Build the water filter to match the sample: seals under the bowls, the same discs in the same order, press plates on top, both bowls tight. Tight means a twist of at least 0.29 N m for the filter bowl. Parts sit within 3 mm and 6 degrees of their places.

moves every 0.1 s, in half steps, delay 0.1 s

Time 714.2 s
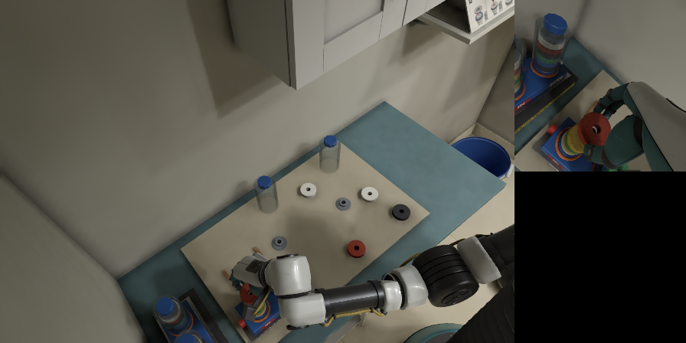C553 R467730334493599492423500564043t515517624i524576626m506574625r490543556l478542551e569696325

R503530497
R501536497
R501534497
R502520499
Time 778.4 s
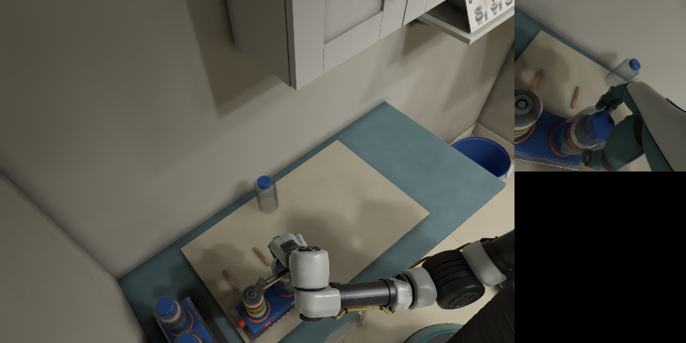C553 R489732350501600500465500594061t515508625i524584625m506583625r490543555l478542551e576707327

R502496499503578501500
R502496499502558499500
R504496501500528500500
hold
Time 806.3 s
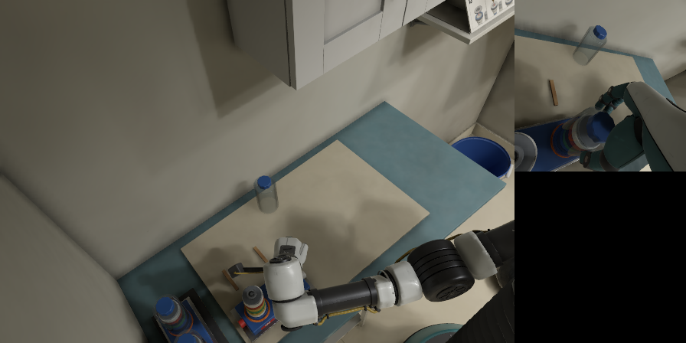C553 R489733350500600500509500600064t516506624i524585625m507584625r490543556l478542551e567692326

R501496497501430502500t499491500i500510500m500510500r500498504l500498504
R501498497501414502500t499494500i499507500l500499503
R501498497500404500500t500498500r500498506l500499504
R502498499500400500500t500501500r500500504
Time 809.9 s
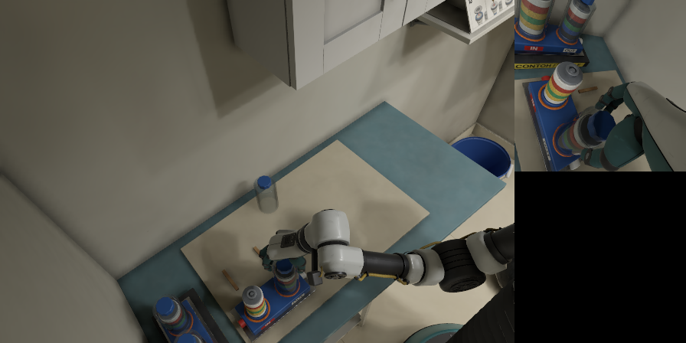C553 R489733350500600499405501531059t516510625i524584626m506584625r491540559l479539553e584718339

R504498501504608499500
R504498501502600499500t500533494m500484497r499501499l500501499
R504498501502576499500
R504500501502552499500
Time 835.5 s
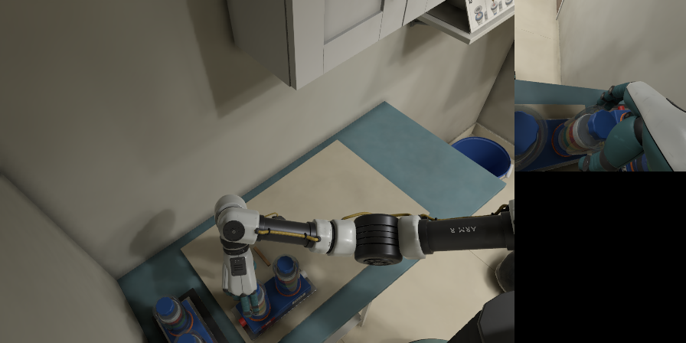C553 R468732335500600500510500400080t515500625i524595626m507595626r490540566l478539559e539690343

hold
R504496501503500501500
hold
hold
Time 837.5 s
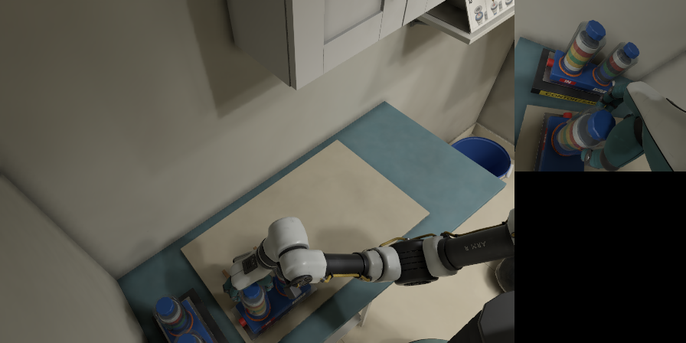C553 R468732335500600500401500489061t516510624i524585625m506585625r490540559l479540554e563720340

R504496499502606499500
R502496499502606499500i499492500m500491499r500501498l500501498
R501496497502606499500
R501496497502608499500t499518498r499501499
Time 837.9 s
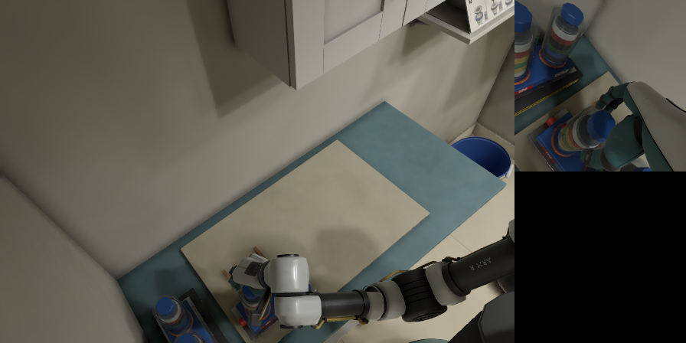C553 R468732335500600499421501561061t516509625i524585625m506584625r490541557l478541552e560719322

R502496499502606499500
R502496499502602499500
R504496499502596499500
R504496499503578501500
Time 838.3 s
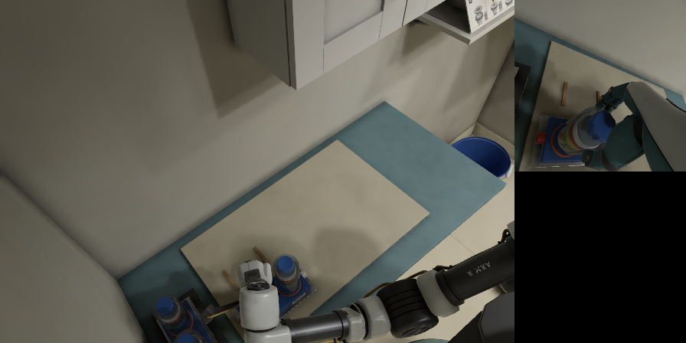C553 R468733335500600500485501599061t514509624i524584625m506584625r490542556l478542551e549707313

R504494501503542501500
Rt503518499r500501500
hold
hold
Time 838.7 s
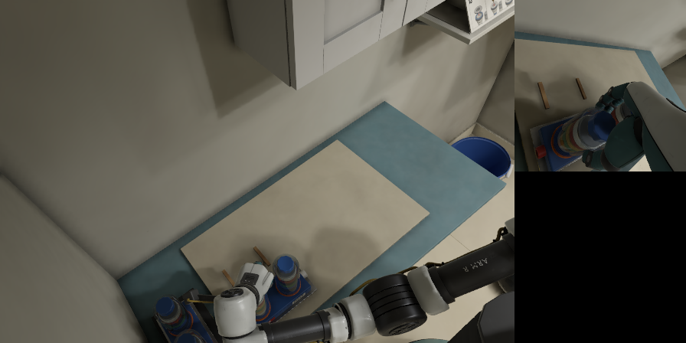C553 R468732335500600501521499598061t514509624i524584626m506584626r490542556l478542551e543697312

R504496499500498500500t501515499i499495500m500494499
R502496499500496500500t500506500i500498500m500498500
R502496499500490500500t499499500i500501500m500501500
R504496499500478500500t499497500i500503500m500503500
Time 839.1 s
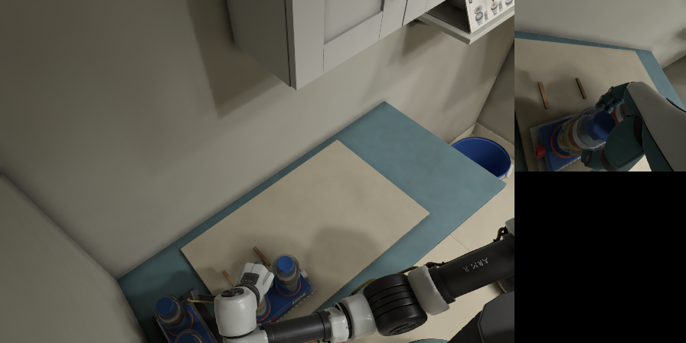C553 R468732335500600500520500598061t515508624i524584626m506584626r490543556l478542551e543697312

R502496499500448500500t499496500i500505500m500505500
R502498499500416500500t500491500i500509500m500510500r500500503l500499501
R504498499500398500500t500493500m500508500r500499504l501498505
R504496499501396502500t501496500r500497505l500498504
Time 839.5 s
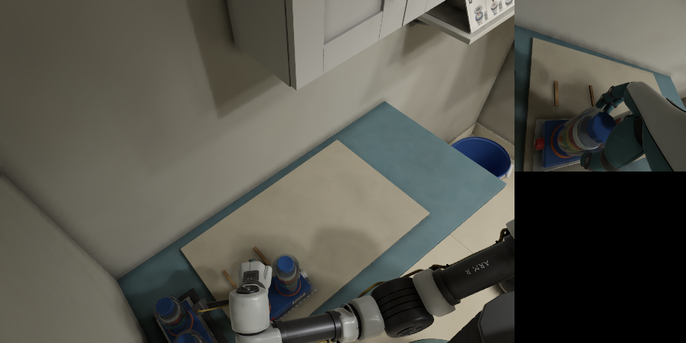C553 R468733335500600500485500599072t514503625i524590626m506590626r490543557l478542551e549707313

R504496499501394502500r500498505l501498506
R504496499500394500500t500501500r500500504
R502496499500394500500t500501500r500501503l501500504
R501496497500392500500r500500502l500500502
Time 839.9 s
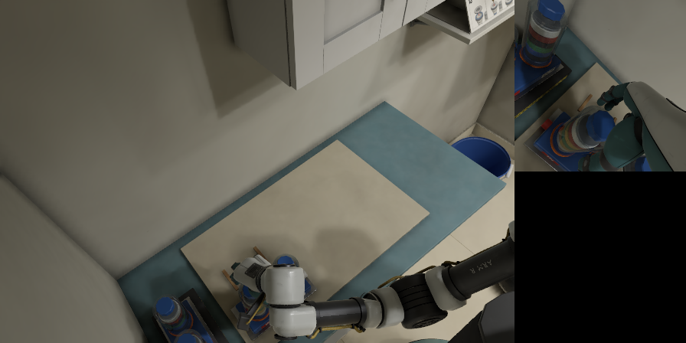C553 R468732335500600500421500561081t515499625i524594626m506595626r490541563l479539557e560719322

R501498497500392500500
R501496497500394500500r500499501
R502496499497394499500
R502496499497394499500r500500501
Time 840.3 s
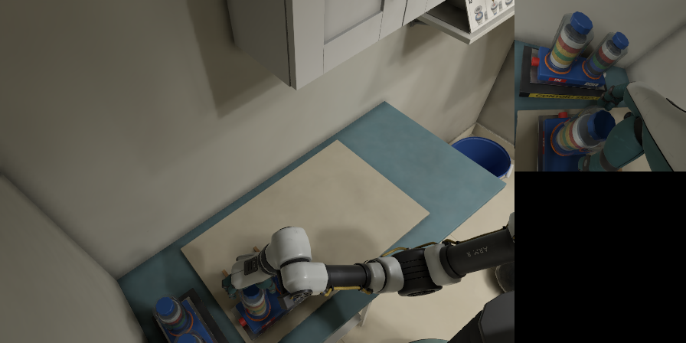C553 R468733335500600502401500487080t515499625i524594626m506595626r490540565l478539559e562720339

R502496499497394499500
R501496497497394499500
R501494497497396499500
R502494499497400499500
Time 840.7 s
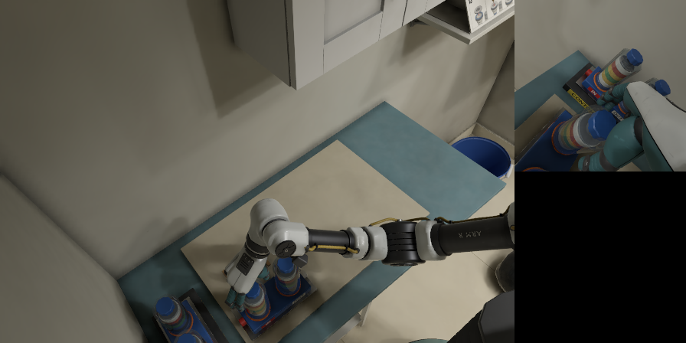C553 R468733335500600501438501421080t515499625i524594626m506595626r490540566l478539559e555711351

R504494499497414499500
R503494497498432501500
R504496499500446500500
R504494499500448500500
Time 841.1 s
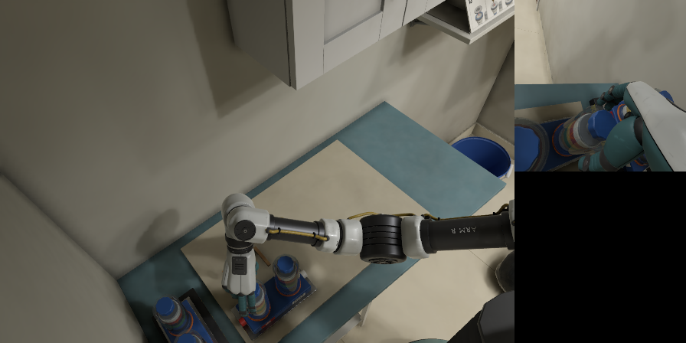C553 R468733335500600500495500400080t515499625i524594626m506595626r490540566l478539559e543696346

R506494498500464500500
R505494496500484500500
hold
R504496499503500501500
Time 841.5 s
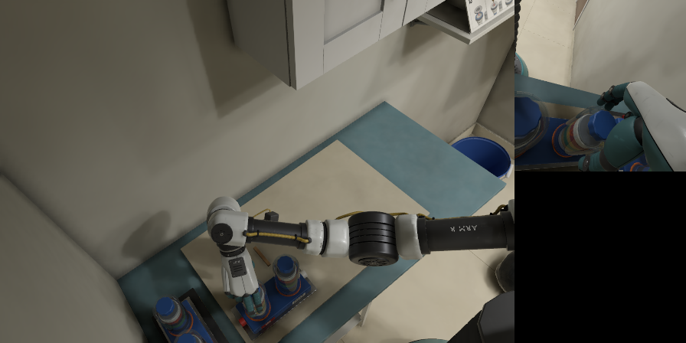C553 R468733335500600499521499402080t515499625i524594626m506595626r490540566l478539559e536685341

hold
hold
Rt500508500i500493500m500492500
R506496498500502500500t500511500i500489500m500489500
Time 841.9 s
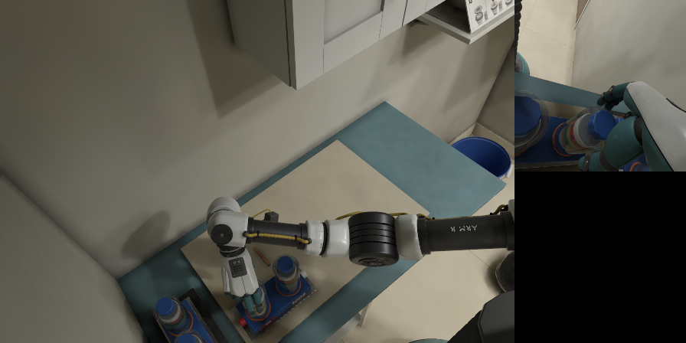C553 R468733335500600500521500402080t515499625i524594626m506595626r490540566l478539559e536685341

R504496499500510500500t500511500i500489500m500489500
R504496499500520500500t500510500i500489500m500489500
R504496501500538500500t500501500i500499500m500499499
R504496501500554500500t501509500i499497500m500496499r500500498l501501498
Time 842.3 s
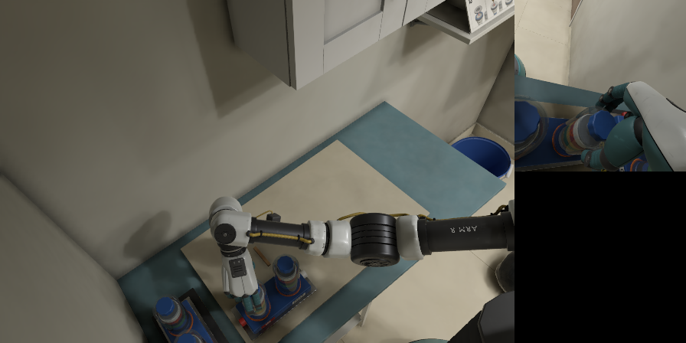C553 R468732335500600500514500401062t515508625i524585626m507585626r490540566l478539559e538689342

R504496501500562500500t501516499i499495500m500494498r500500497
R504496501500578500500t502516499i499493500m499492499l501501497
R504496499501594502500t502516498i499490499m499489498r500500497
R504496499501604502500r500500497l500500498
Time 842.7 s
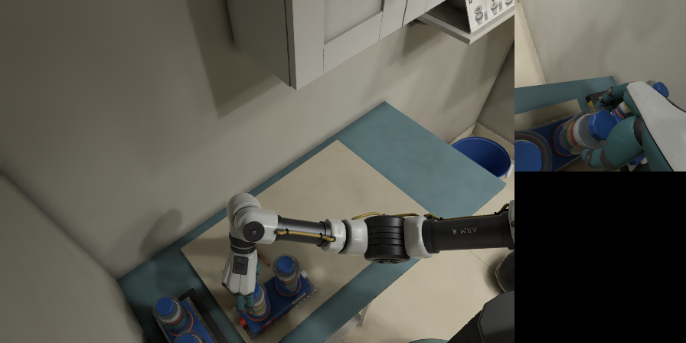C553 R468733335501600501470501405061t515510625i524586626m507586625r490540563l479540557e548703349

R504496499501606502500l500500498
R501496497501606502500r500500497l500500498
R502496499501608502500
R504496499500606500500t500516499r500501497l500501498
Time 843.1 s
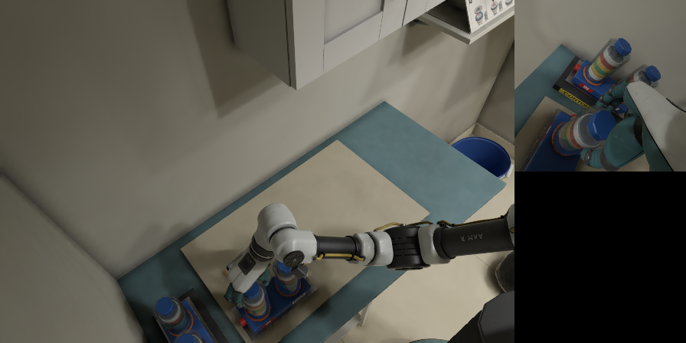C553 R468733335500600500412501452060t516510624i524585625m506585625r490540560l479540555e561717348

R502496499500606500500
R502496499502608499500
R504496499503608501500m500491499r500501498l500501498
R504496499503608501500
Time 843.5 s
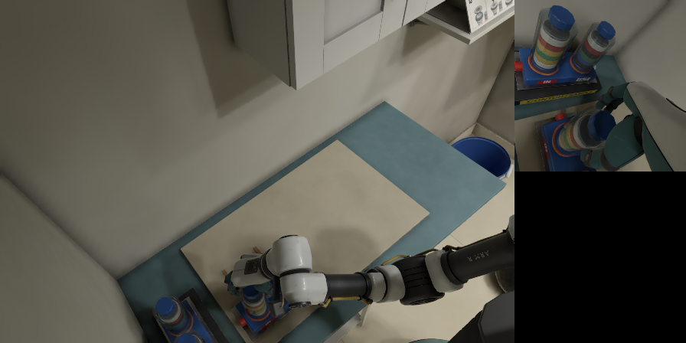C553 R468733335501600499404501527060t516509624i524584625m506584625r490541558l478541553e562721330

R504496499502606499500
R502496499502606499500
R502496499502606499500
R504496499502602499500
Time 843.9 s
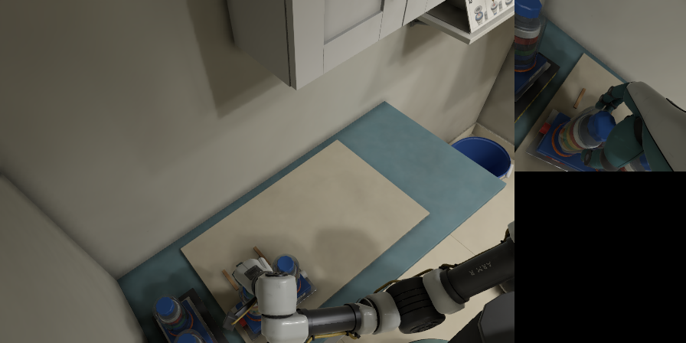C553 R468733335500600499450501587060t516509624i524584625m506584625r490542556l478542551e555714316

R504496499502598499500
R504494501502576499500
R504494501503540501500
Rt500518499i499492500r499501500
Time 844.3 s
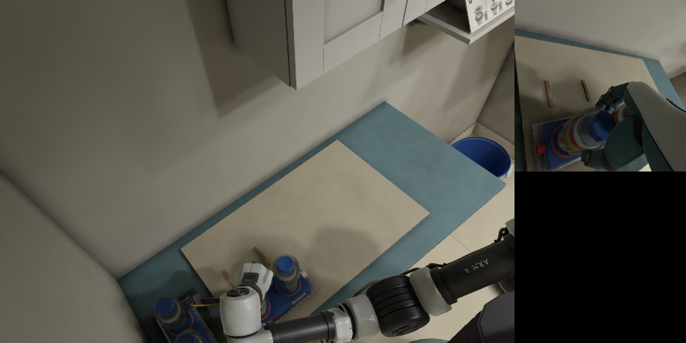C553 R468733335500600500516500599060t515509625i524584625m506584625r490542556l478542551e544699312

hold
hold
Rt500510500i499496500m500496500
R504496499500496500500t500501500i500500499m500499500
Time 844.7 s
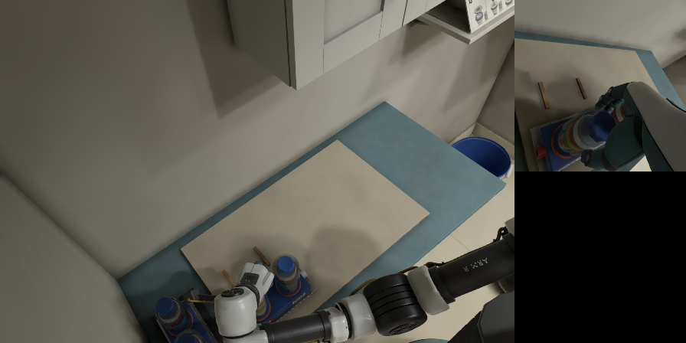C553 R468733335500600500521500598060t515508625i524584626m506584626r489543556l478542551e543697312

R504496499500490500500t500498500i500502500m500502500r501500500
R504496499500478500500t500496500i500504500m500504500
R504496499500448500500t499492500i500510501m500510500r500499502l500499501
R503498497500418500500t499491500i500508500r500498504l501498503
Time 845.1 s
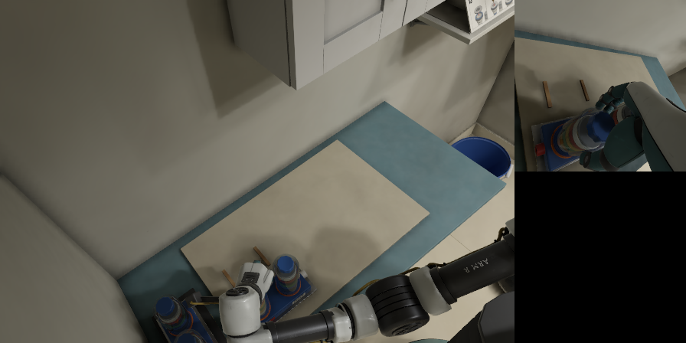C553 R468733335500600500509500600067t516505625i524587626m506587626r490543556l478542551e544700312

R504498499500400500500t499495500l501498506
R502496499500396500500t500500499r500499507
R502496499500394500500t500502500
R502496499501394502500l500500502
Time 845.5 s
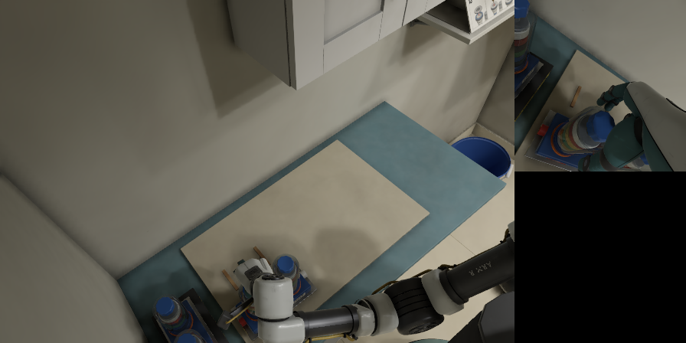C553 R468733335501600499441501581080t515499624i524594625m506594626r490540563l479540557e555714316

R502496499501394502500r500500502l500500502
R502496499500394500500
R501496497500394500500
R501496497498394501500l500500501
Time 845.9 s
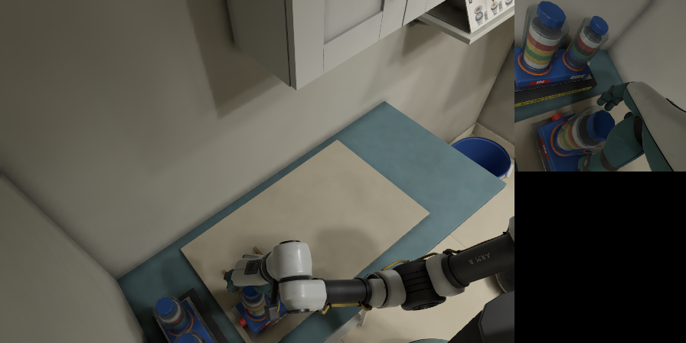C553 R468733335500600501401500517080t515499625i524594625m506594626r490540566l479540559e562721330

R504498499498392501500
R504496499497392499500
R502496499497394499500
R502496499497394499500
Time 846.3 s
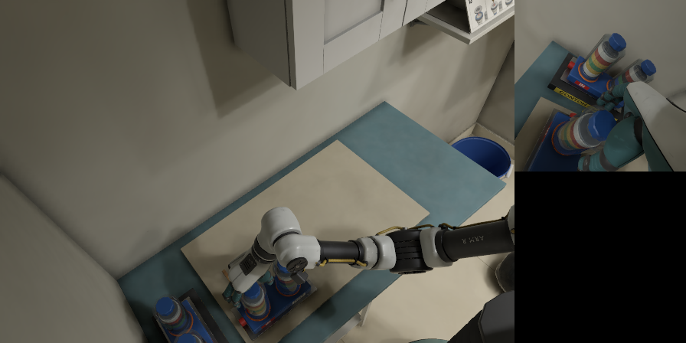C553 R468733335500600501418501443080t515499625i524594625m506594626r490540566l478540559e561717348

R501496497497396499500
R501494497497398499500
R501494497498416501500
R504494499500434500500
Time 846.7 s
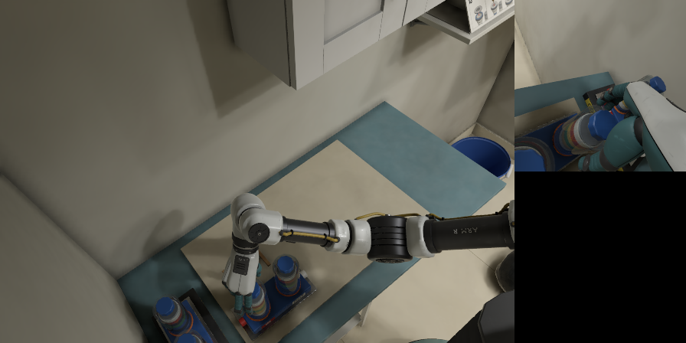C553 R468733335500600500478500403080t515499625i524594625m506594626r490540566l478540559e548703349

R504494499500444500500
R504494499500448500500
R504494499500464500500
R505494496
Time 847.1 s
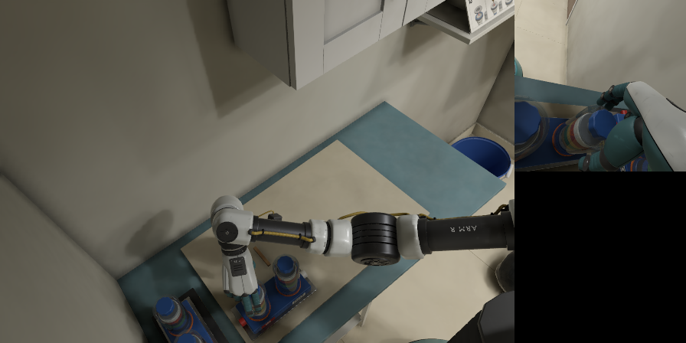C553 R468733335500600500517500402080t515499625i524594625m506594626r490540566l478540559e538688342

hold
hold
hold
Rt500502500i500497500m500497500
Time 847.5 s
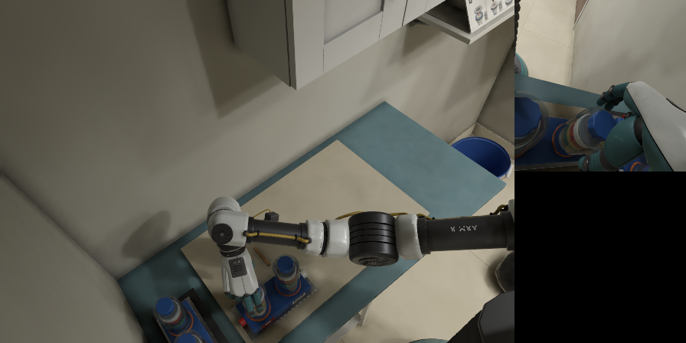C553 R468733335500600500520500402080t515499625i524594625m506594626r490540566l478540559e536685341

Rt500511500i500488500m500489500
R503496497500508500500i500488500
R504496499500518500500t500510500i500489500m500488500
R504498501503538501500t500500499i499500500m500499500
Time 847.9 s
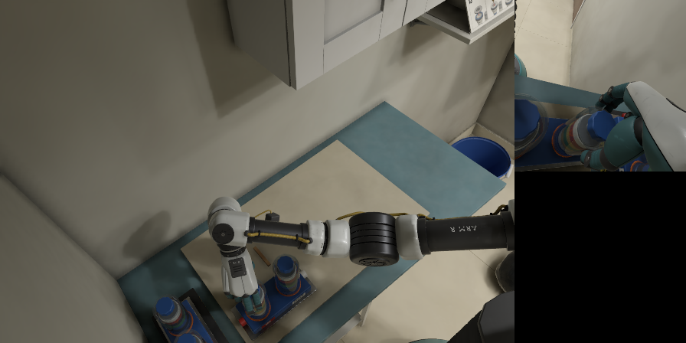C553 R468733335500600500516500401063t515508625i524585625m506585626r490540566l478540559e537686341

R504498501503556501500t501504500i499497500m500497499l501500499
R504496501500564500500t501511500i499494500m500494499r500500497l501500498
R504496501498578501500t501517499i499491499m500491498l501500497
R504498501500592500500t501515499r500500497
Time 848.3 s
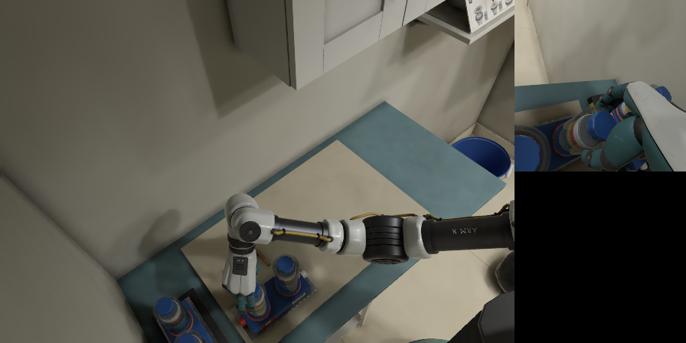C553 R468733335500600500477501403061t515509625i524585626m506585626r490540564l479540558e545700347

R504498499500604500500t501516498i499489499m500489498r500500497l500500498
R504498499500606500500r500500497l500500498
R504496499501606502500r500500497l500500498
R504496499501608502500r500500497l500501498
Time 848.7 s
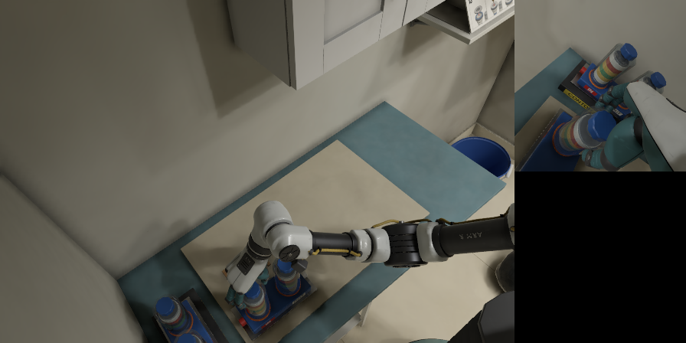C553 R468733335501600500418501443060t515510624i525585625m507585625r490540561l479540555e558714350

R504496499501608502500
R504496499502608499500t502516499m499489498r500501498l500501498
R504496499502608499500
R504496499502606499500
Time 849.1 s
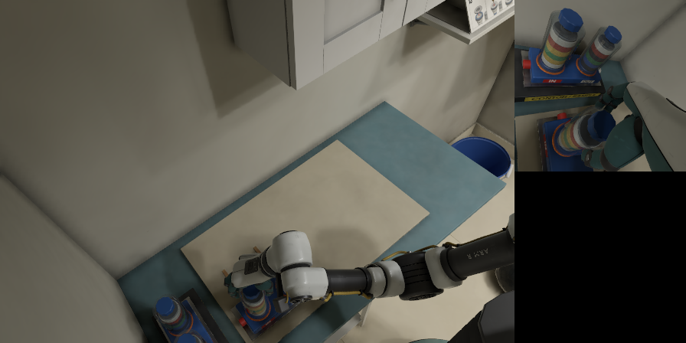C553 R468733335500600499401501517060t515510624i525584625m506585625r490541558l478541553e563721335

R504496499502608499500r499501499l500501498
R504496499504606499500
R504496499504606499500
R503496497502608499500t499517499m500491499r500501499
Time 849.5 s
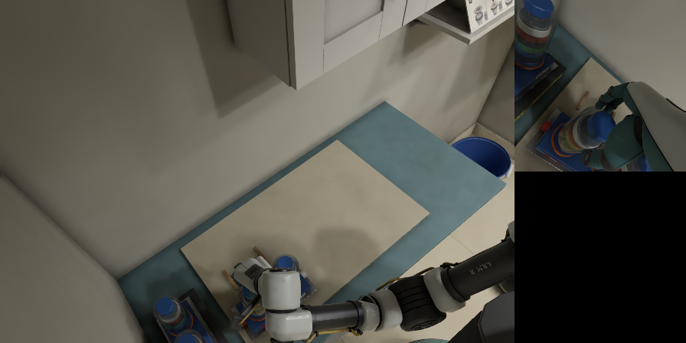C553 R468733335500600499442501581060t517509624i525584625m506584625r490541557l478542551e558717319

R501496497502602499500
R502496499502596499500
R504496499503576501500
R506496498501542502500
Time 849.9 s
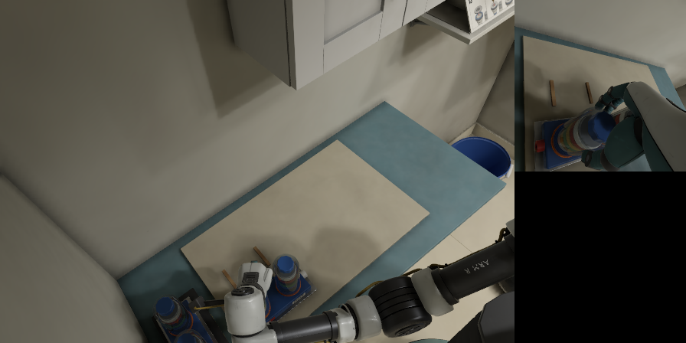C553 R468733335500600500509500600060t514508624i524583625m506584625r490542556l478542551e546702313

hold
hold
R504496499t501515499i499493500m500493499
R504496499502496499500t500506500i499497500m500497500
R504496499502490499500t500499500i500501500m500501500
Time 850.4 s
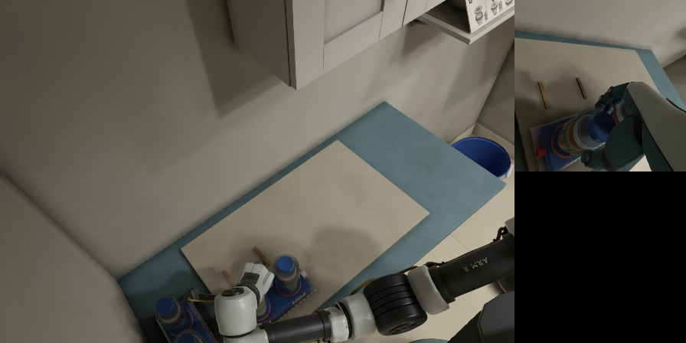C553 R468733335500600500521500598060t515508624i525583625m507583626r490542556l478542551e543697312

R504496499500478500500t499497500i500503500m500503500
R501496497500448500500t499496500i500505500m500505500
R501498497500416500500t499491500i500511500m500510500r500498503l500499501
R504498499500400500500t500493500i500508500r500498506l501498505
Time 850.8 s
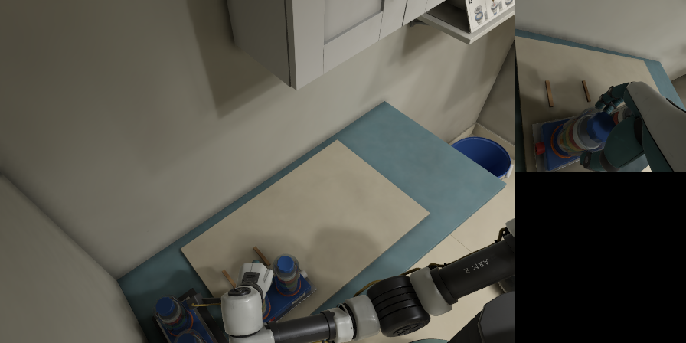C553 R468733335500600500502500600067t515505624i524586625m507586626r490542556l478542551e546703313

R504496501500396500500t500497500i499505500r500500505l500498504
R504496499500394500500r500500503l501498504
R502496499500394500500r500500502l500499504
R502496499501394502500r500500502
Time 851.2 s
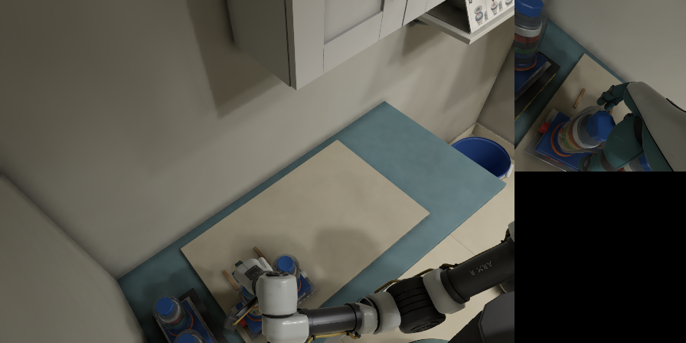C553 R468733335501600500434501575081t515499625i524595625m507595626r490541562l478539555e558717319

R502496499501394502500r500500502l500501503
R501496497500394500500r500500502l501500502
R501496497497394499500r500500502
R502498499497394499500
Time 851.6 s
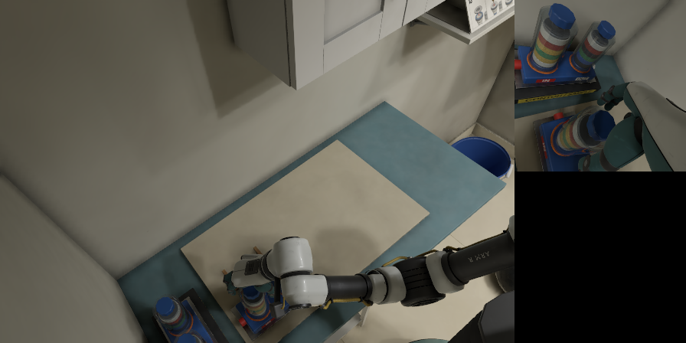C553 R468733335500600501400500507081t515499625i523595625m507595626r490541564l478539559e563721334

R502496499497394499500r500500501
R502494499497394499500
R502496499497394499500
R502496499497396499500
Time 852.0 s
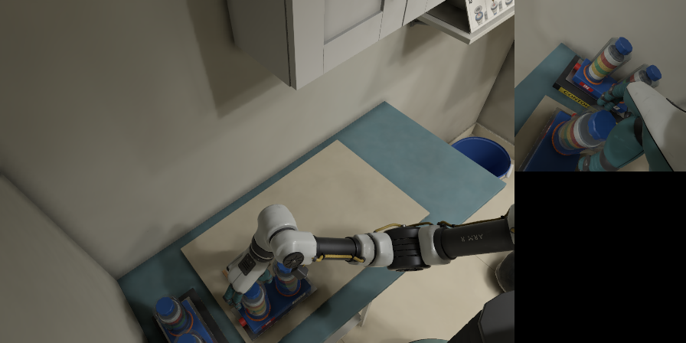C553 R468733335500600501424501436081t515499625i523595625m507595626r490541566l479539560e558714350

R501494497497400499500
R503492497498416501500
R503494497498432501500
R504496499500442500500
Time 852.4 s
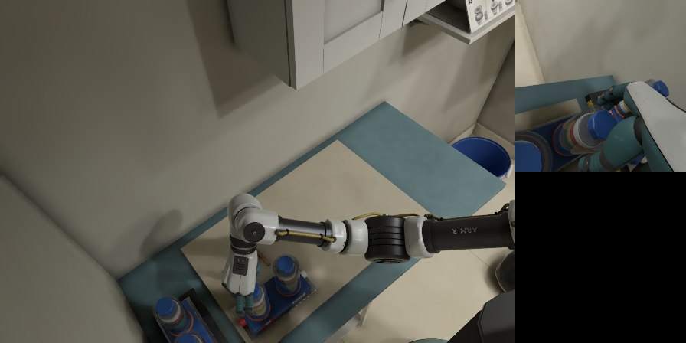C553 R468733335500600500483500401081t515499625i523595625m507595626r490541566l479539560e545700348

R504496499500448500500
R506494498500466500500
R505494496500486500500
hold
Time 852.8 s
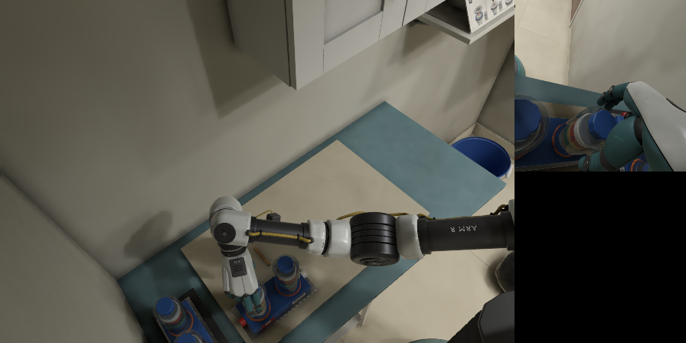C553 R468733335500600499519499402081t515499625i523595625m507595626r490541566l479539560e537686341

hold
Rt500504500i500496500m500496500
R504496499502502499500t500511500i500488500m500489500
R504496499502510499500t500511500m500489500
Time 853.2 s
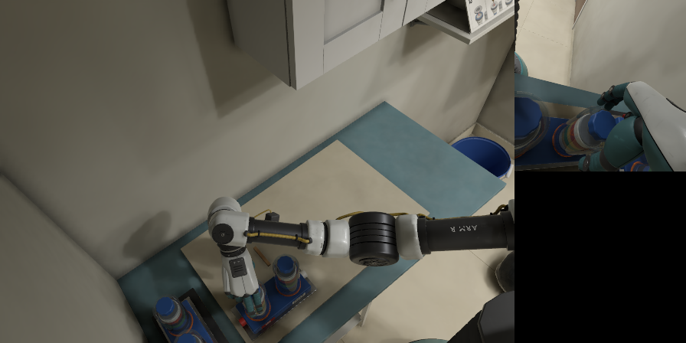C553 R468733335500600500520500402079t515500625i523594625m507594626r490541566l479539560e536686341

R504496499500520500500t500510500i500489500m500488500
R504498501501538502500t501500500i500500499m500499500
R504496501501554502500t501510500i499495500m499495499r500500499l500500499
R504496501500564500500t502523497i499489499m499489497r500500497l500500497
